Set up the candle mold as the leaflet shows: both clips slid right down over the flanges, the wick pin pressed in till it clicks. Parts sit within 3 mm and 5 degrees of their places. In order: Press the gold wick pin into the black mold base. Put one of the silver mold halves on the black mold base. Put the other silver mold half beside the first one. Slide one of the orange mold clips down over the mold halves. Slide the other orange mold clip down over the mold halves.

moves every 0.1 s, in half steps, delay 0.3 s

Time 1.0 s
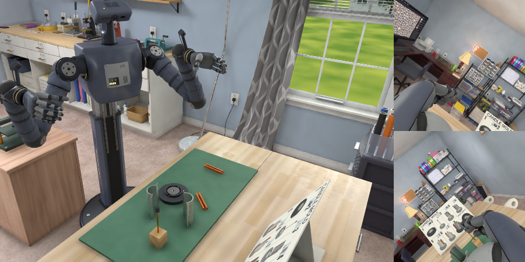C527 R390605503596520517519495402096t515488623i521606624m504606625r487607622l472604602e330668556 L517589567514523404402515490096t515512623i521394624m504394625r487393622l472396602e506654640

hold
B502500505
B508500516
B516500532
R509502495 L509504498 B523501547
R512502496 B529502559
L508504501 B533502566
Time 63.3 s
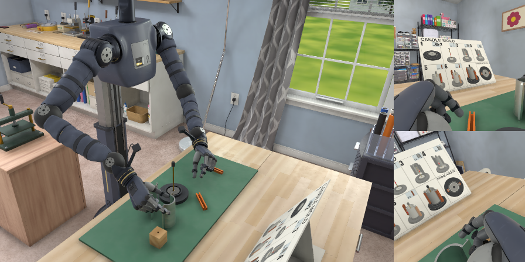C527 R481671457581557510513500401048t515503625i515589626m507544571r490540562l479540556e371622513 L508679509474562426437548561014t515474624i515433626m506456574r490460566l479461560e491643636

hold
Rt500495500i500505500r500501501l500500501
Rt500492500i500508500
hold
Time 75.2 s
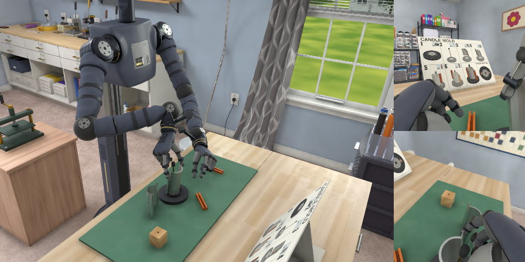C527 R486664496537590478447501415053t515501625i515593626m506545562r490542556l478542551e404633513 L508679509474562426437548561014t515474624i515433626m506456574r490460566l479461560e491643636

R500498500498500497500
R500498500495500494500
R500498500495500494500
R500496500496500495500
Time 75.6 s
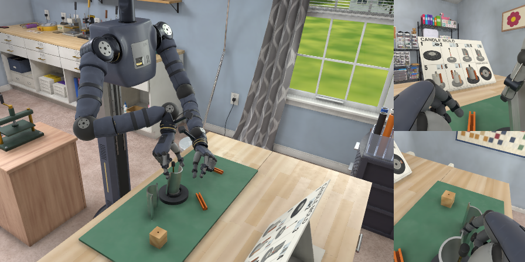C527 R486664496537590477447500415053t515501625i515593626m506545562r490542556l478542551e404633513 L508679509474562426437548561014t515474624i515433626m506456574r490460566l479461560e491643636

R500496500498500497500
hold
hold
R498500501498500497500
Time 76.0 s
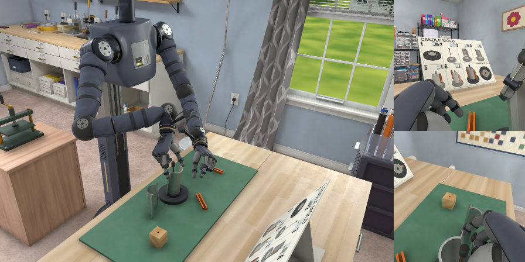C527 R486664496541588474447500415053t515501625i515593626m506545562r490542556l478542551e403633514 L508679509474562426437548561014t515474624i515433626m506456574r490460566l479461560e491643636

R498500501495502494500
hold
R500498500499500498500
hold
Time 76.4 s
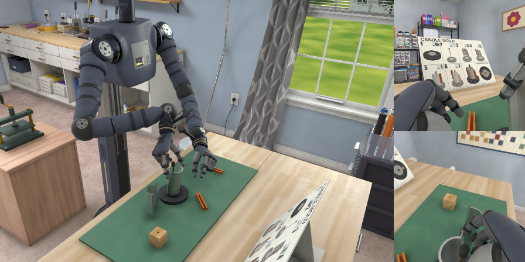C527 R486664496542587473447500415053t515501625i515593626m506545562r490542556l478542551e402633514 L508679509474562426437548561014t515474624i515433626m506456574r490460566l479461560e491643636

hold
R501502502
R503504500
R503506500
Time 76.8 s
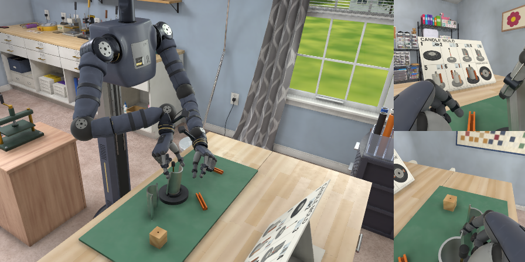C527 R486664496544585472446499416053t515501625i515593626m506545562r490542556l478542551e401633514 L508679509474562426437548561014t515474624i515433626m506456574r490460566l479461560e491643636

R504504499
R504504499
hold
R501504502
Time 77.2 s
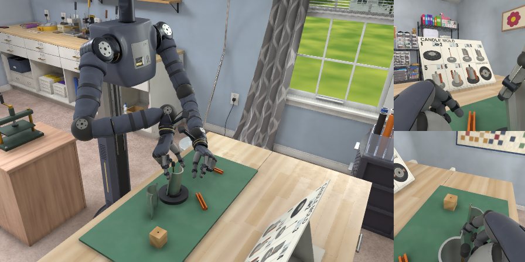C527 R486665496544585472446499416053t515501625i515593626m506545562r490542556l478542551e402634514 L508679509474562426437548561014t515474624i515433626m506456574r490460566l479461560e491643636

hold
Rt501534497i503464497r500501500
hold
hold
R501496502
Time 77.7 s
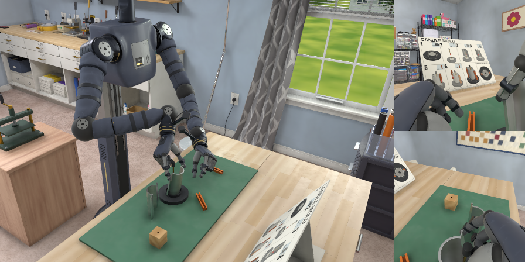C527 R487665496544585471446499416053t515501625i515593626m506545562r490542556l478542551e402634514 L508679509474562425437548561014t515474624i515433626m506456574r490460566l479461560e491643636

R501492502
R500490500
R497490500
hold
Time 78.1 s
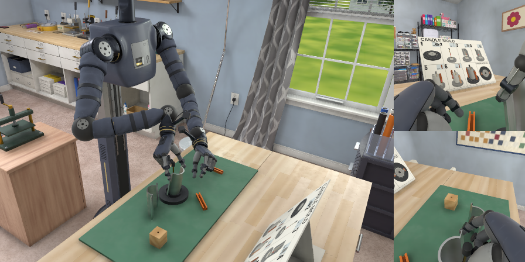C527 R487665496544585471446499416053t514501625i516593626m506545562r490543556l478542551e402634514 L508679509474562426437548561014t515474624i515433626m506456574r490460566l479461560e491643636

R498496501
hold
hold
R497500502498500494500
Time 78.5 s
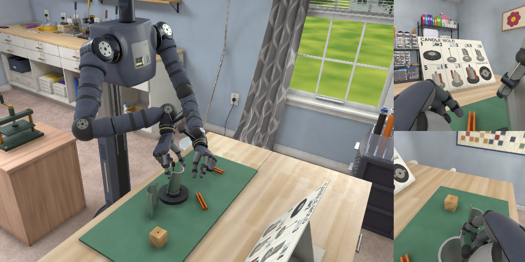C527 R487663496544585472446499416053t514501625i516593626m506545562r490543556l478542551e402634514 L508679509474562426437548561014t515474624i515433626m506456574r490460566l479461560e491643636

R494502505497502490500
R492502503496502488500
R494502502494502489500t504534498e486496498
hold
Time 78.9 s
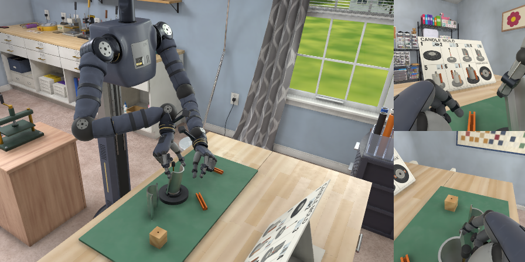C527 R487663496545584471446500416053t514501625i516593626m506545562r490543556l478542551e402634514 L508679509474562426437548561014t515474624i515433626m506456574r490460566l479461560e491643636

hold
hold
hold
R498498501498500497500
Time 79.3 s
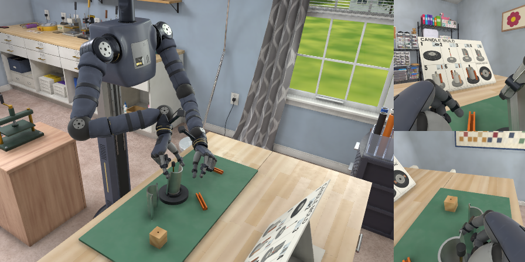C527 R486664496550580468445501417053t515501625i516593626m506545562r490543556l478542551e399634514 L508679509474562426437548561014t515474624i515433626m506456574r490460566l479461560e491643636

R497500502496498495500
R497502502495498494500
hold
R498500501498500497500
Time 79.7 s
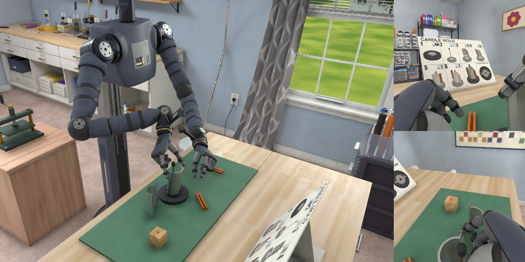C527 R486664496551580467445501417053t515501625i516593626m506545562r490543556l478542551e399634514 L508679509474562426437548561014t515474624i515433626m506456574r490460566l479461560e491643636

hold
hold
hold
R502502499
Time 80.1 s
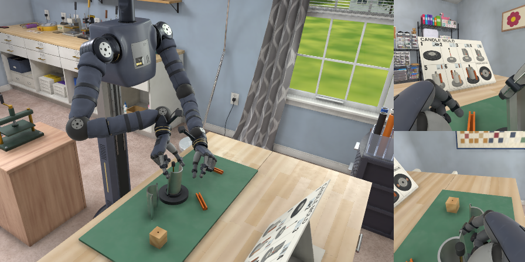C527 R486664496554577466446501416053t515500625i516593626m506545562r490543556l478542551e397634515 L508679509474562426437548561014t515474624i515433626m506456574r490460566l479461560e491643636

R502506496
R503506498
R503504498
R503504500
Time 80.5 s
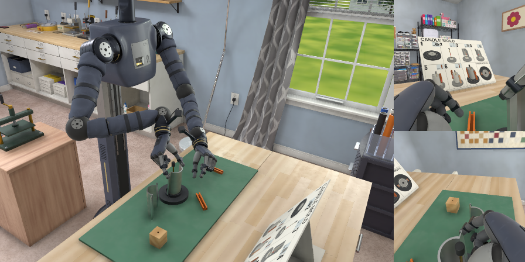C527 R486664496554577466446501416053t515500625i516593626m506545562r490543556l478542551e397634515 L508679509474562426437548561014t515474624i515433626m506456574r490460566l479461560e491643636

hold
hold
R500500500
R500494500
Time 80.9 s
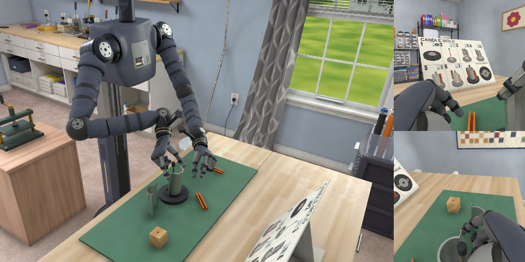C527 R486665496554577465446500416053t516500625i516593626m506545562r490543556l478542551e397634515 L508679509474562425437548561014t515474624i515433626m506456574r490460566l479461560e491643636

R500492500
R498490501
hold
hold
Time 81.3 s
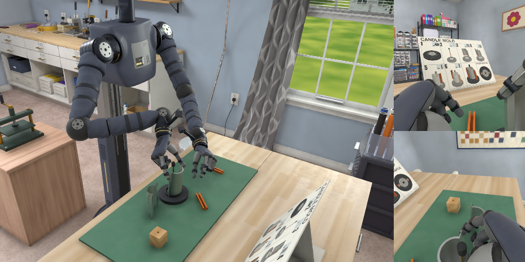C527 R486664496554577466446501416053t516500625i516593626m506545562r490543556l478542551e397634515 L508679509474562426437548561014t515474624i515433626m506456574r490460566l479461560e491643636

hold
hold
R497502502
R494504502
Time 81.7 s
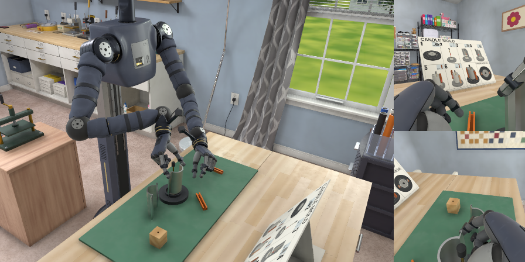C527 R486664496554577466446501416053t516500625i516593626m506545562r490543556l478542551e397634515 L508679509474562426437548561014t515474624i515433626m506456574r490460566l479461560e491643636

R497506502
R498506501
R501506502
R502504499
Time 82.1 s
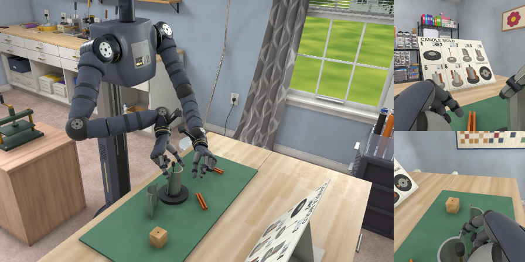C527 R485664496554577466446501416053t516500625i516593626m506545562r490543556l478542551e396634515 L508679509474562426437548561014t515474624i515433626m506456574r490460566l479461560e491643636

hold
hold
R500498500
hold
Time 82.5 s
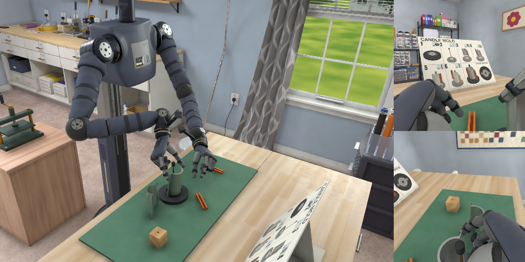C527 R486666496554577466446501416053t516500625i516593626m506545562r490543556l478542551e396634515 L508679509474562426437548561014t515474624i515433626m506456574r490460566l479461560e491643636

R501500502
R498504504498500497500
R494506505496500495500t501535497
R492508506497500492500
R492508506497500492500
R492508506495500494500
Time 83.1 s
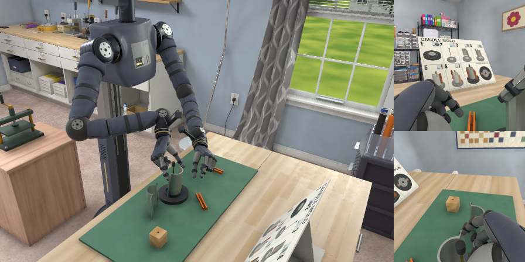C527 R486666496555576465446500416053t516500625i516593626m506545562r490543556l478542551e396634515 L508679509474562426437548561014t515474624i515433626m506456574r490460566l479461560e491643636

R494508505495500494500
Re491508507
hold
hold
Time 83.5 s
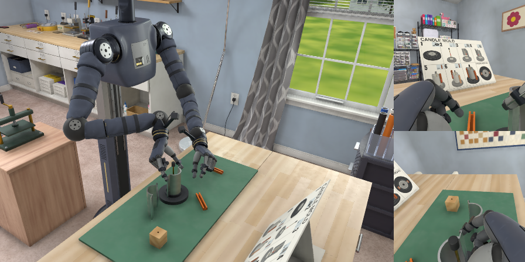C527 R484668497558572463446501416053t515501625i516593626m506545562r490543556l478542551e393635516 L508679509474562426437548561014t515474624i515433626m506456574r490460566l479461560e491643636

hold
Rt500517501i500482501
Rt500501500i500500501
Rt500498500i500501500
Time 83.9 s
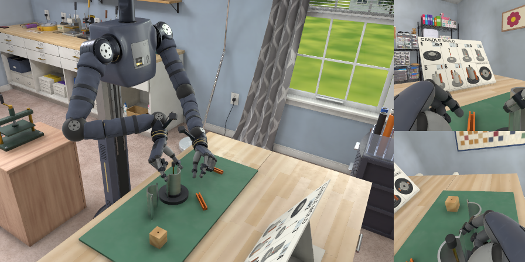C527 R484668497559571462446501416053t515501625i516593626m506545562r490543556l478542551e392636517 L508679509474562426437548561014t515474624i515433626m506456574r490460566l479461560e491643636

Rt500498500i500502500
Rt500497500i500503500
Rt500493499i500507499m500499503r500499502l500499501
Rt500490499i500509498m500499506r500500504l501497503
Rr500499504l500499504
Rt500496499i499504499m500500506r500498506l501498504
Rm500500506r500498505l501499506
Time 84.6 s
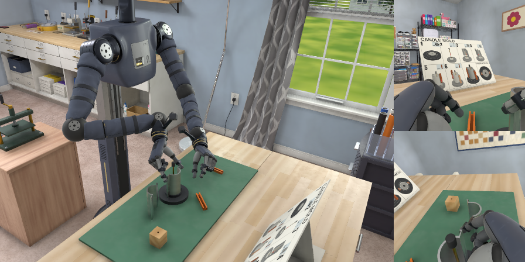C527 R484668497559571462446501416061t515496624i516599626m506545563r490543556l478542551e392636517 L508679509474562426437548561014t515474624i515433626m506456574r490460566l479461560e491643636

Rr500499504
Rm500500503l500500503
R494494505r500500502
R480484510499498498500m500500501l500500501e477506510
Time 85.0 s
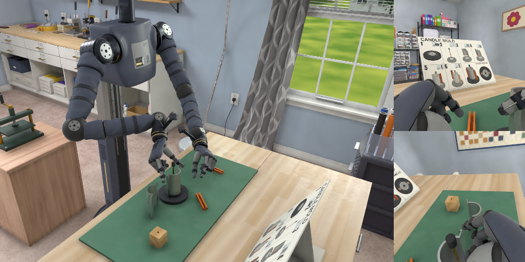C527 R484668497559571462446501416071t515488623i515605624m506544571r490541563l479539556e392636517 L508679509474562426437548561014t515474624i515433626m506456574r490460566l479461560e491643636

R467476506499496498500e457496506
R455476492499490496500
R450476468497482492500
R444482448495476491500
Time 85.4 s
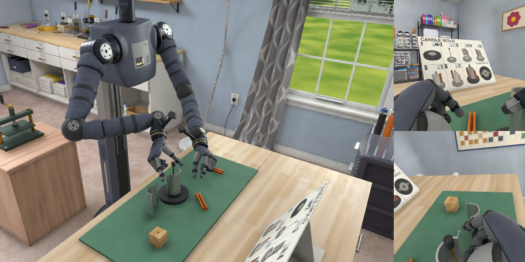C527 R482667498560571462446501416071t515488623i515604624m506544574r490540566l478539559e390637518 L508679509474562426437548561014t515474624i515433626m506456574r490460566l479461560e491643636

R440488433496470488500e398372463
R441490424495466487500e416340461
R453492433496470488500e453350466
R471494454498478491500e471412489
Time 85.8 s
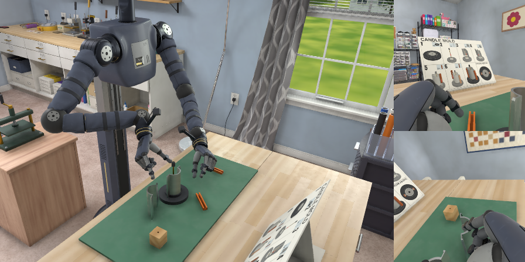C527 R472662492567567468457501410071t515488623i515604624m506544574r490540566l479539560e373623513 L508679509474562426437548561014t515474624i515433626m506456574r490460566l479461560e491643636

R481498469498484494500e470470511
R481498472496488495500e469494519
R481498472498490497500e470502521
R486498483e483504514
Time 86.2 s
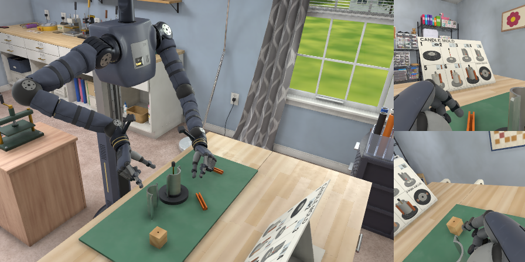C527 R462660479578560483477501403071t515488623i515604624m506544574r490540566l479539560e361595507 L508679509474562426437548561014t515474624i515433626m506456574r490460566l479461560e491643636

Re495500504
hold
hold
hold
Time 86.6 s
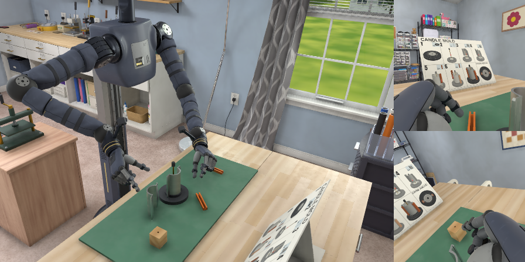C527 R459659474581558488485500401071t515488623i515604624m506544574r490540566l479539560e355595510 L508679509474562426437548561014t515474624i515433626m506456574r490460566l479461560e491643636

hold
hold
hold
hold
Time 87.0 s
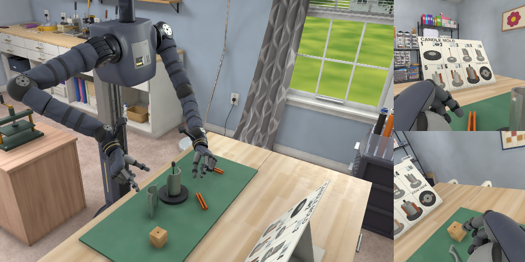C527 R459659474581558487484500401071t515488623i515604624m506544574r490540566l479539560e355594510 L508679509474562426437548561014t515474624i515433626m506456574r490460566l479461560e491643636

hold
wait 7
Re485526517
Re474554535
Re472566545
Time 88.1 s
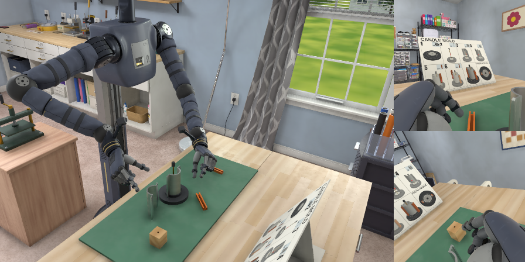C527 R459659474581558487484500401071t515488623i515604624m506544574r490540566l479539560e355595510 L508679509474562426437548561014t515474624i515433626m506456574r490460566l479461560e491643636

Re477568548
Re483568549
Re488566550
Re494564551
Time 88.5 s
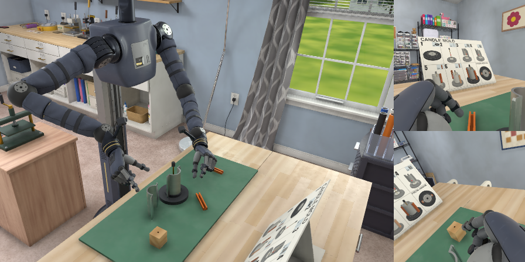C527 R459659474581558487484500401071t515488623i515604624m506544574r490540566l479539560e351604516 L508679509474562426437548561014t515474624i515433626m506456574r490460566l479461560e491643636

R500500500e499564551
Re503552543
hold
hold
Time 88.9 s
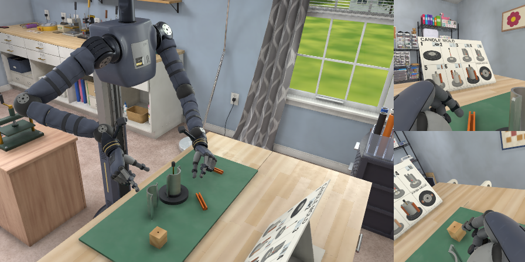C527 R459659474581558488484500401071t515488623i515604624m506544574r490540566l479539560e348618527 L508679509474562426437548561014t515474624i515433626m506456574r490460566l479461560e491643636

hold
hold
hold
hold
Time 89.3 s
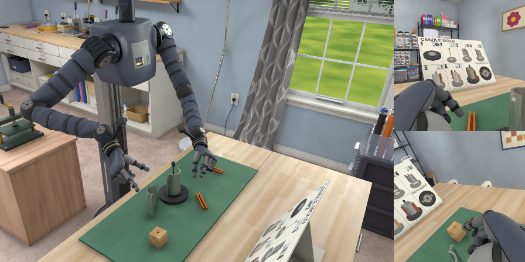C527 R459659474581558487484500401071t515488623i515604624m506544574r490540566l479539560e349625532 L508679509474562426437548561014t515474624i515433626m506456574r490460566l479461560e491643636

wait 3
R503502500
R513518500
R522532498499500498500
R528534496
R526530497
R522524498
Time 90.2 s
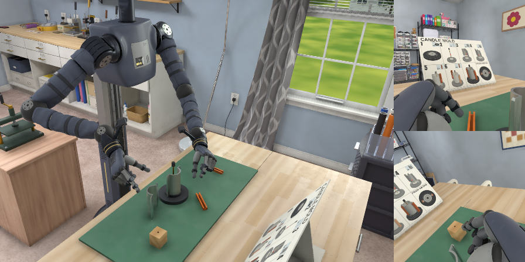C527 R460661474581558487484500401071t515488623i515604624m506544574r490540566l479539560e350626532 L508679509474562426437548561014t515474624i515433626m506456574r490460566l479461560e491643636

R516522498
R514518499
R511516501
R507510499
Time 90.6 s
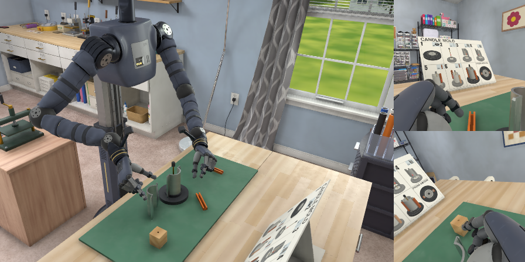C527 R465668473581557487484500401071t515488623i515604624m506544574r490540566l479539560e356633534 L508679509474562426437548561014t515474624i515433626m506456574r490460566l479461560e491643636

hold
hold
hold
hold
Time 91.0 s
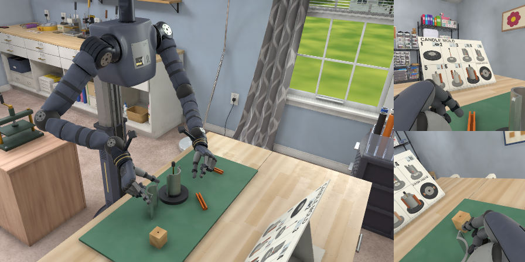C527 R468671473581557487484500401071t515488623i515604624m506544574r490540566l479539560e359636535 L508679509474562426437548561014t515474624i515433626m506456574r490460566l479461560e491643636

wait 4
Rt500503501i500499500
R500500500t500510501i500491501
R500502497i500490501
Rt500507501i500498500
Ri500506498
Rt500506501i500502500m500500499r500500499l500500499
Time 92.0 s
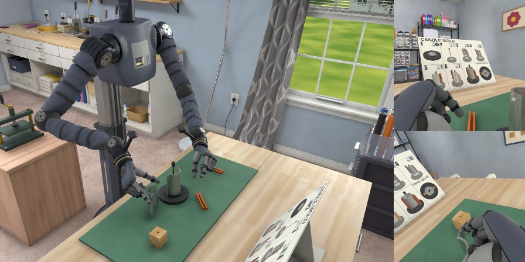C527 R468671473581557487484500401065t515491624i515599626m506544574r490540566l479539560e359636534 L508679509474562426437548561014t515474624i515433626m506456574r490460566l479461560e491643636

Rt500508501i500497501m500500497r500500497l501500497
hold
Rt500507500i500494501m500500497r500500497
Rm500500497r500500497l501500497
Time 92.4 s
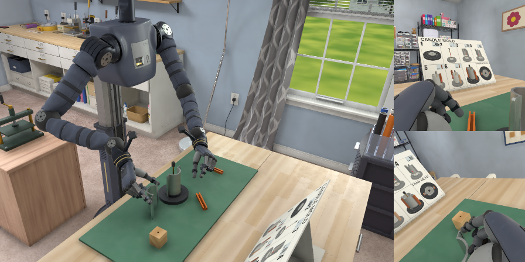C527 R468672473581557487484500401059t515498625i515599625m506544574r490540566l479539560e359636534 L508679509474562426437548561014t515474624i515433626m506456574r490460566l479461560e491643636

Rm500500497
Rt500510501i500491502m500500497r500500497
Rt501522500i501479502m500500497r500501498l500501499
Rt501535497i502465500m500500497r500501498l500501499
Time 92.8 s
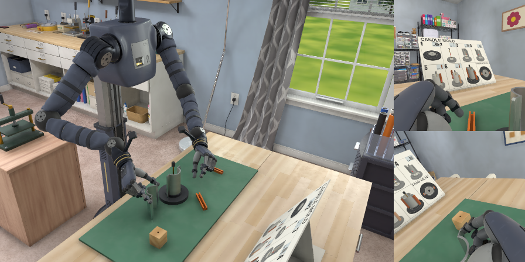C527 R468672473581557487484500401054t516501625i515597626m506544570r490540562l479539556e359636534 L508679509474562426437548561014t515474624i515433626m506456574r490460566l479461560e491643636

Rt502537496i502463499m500500497r500501498l500501498
R500498500t502538496r500501498
R500484500m500501498r500501498l500501498e495486487
R500470500m500501498
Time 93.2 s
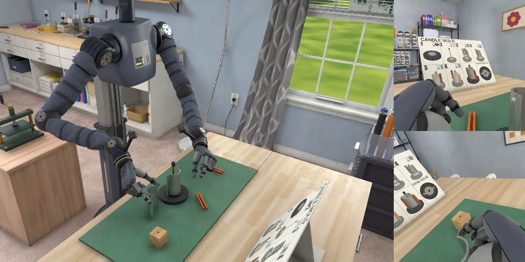C527 R468672473581557487484500401052t515502625i515594627m506544566r490541559l479540554e359636534 L508679509474562426437548561014t515474624i515433626m506456574r490460566l479461560e491643636

R500466500r499501498
R498472501
R498482501l500501499
hold
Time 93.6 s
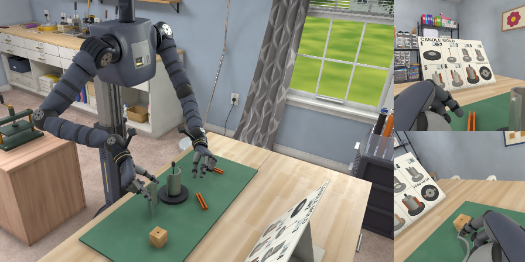C527 R468668472581557487484500401053t515502625i515594627m506545563r490542557l479541552e358634532 L508679509474562426437548561014t515474624i515433626m506456574r490460566l479461560e491643636

hold
hold
R492494529500508500500
R484490558500518497500
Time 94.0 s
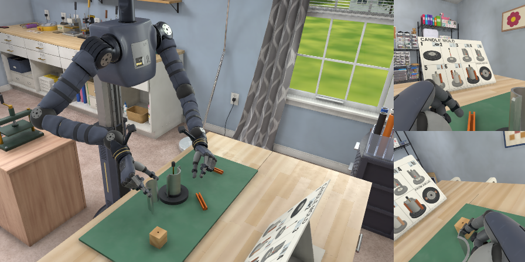C527 R468665472581557487484500401053t515502625i515594627m506545563r490543556l478542551e357632531 L508679509474562426437548561014t515474624i515433626m506456574r490460566l479461560e491643636

R489486577500526497500e508554572
R504482583499530498500e531564572
R527482580499532498500t504538495r500501500e563574570
R548486571499532496500e590576567
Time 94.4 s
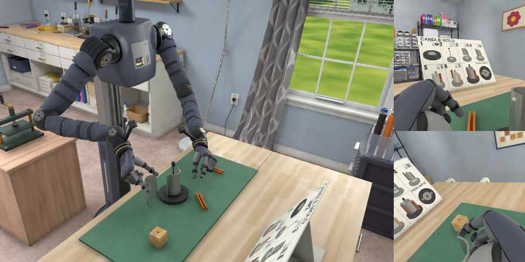C527 R465664480580556480476501403053t514502625i515594627m506545563r490543556l478542551e357636537 L508679509474562426437548561014t515474624i515433626m506456574r490460566l479461560e491643636

R560490557499526496500
R560498542500520497500
R547510524502514499500
R534518511502508499500
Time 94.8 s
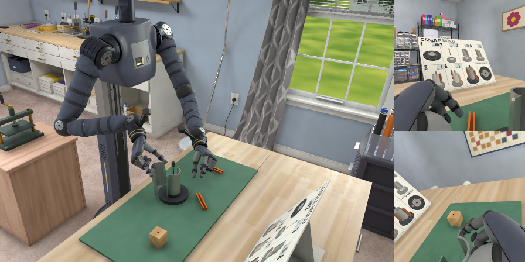C527 R472660496575555462454501411052t516502625i515595626m506545563r490543556l478542551e369651552 L508679509474562426437548561014t515474624i515433626m506456574r490460566l479461560e491643636

R518514504
hold
hold
hold
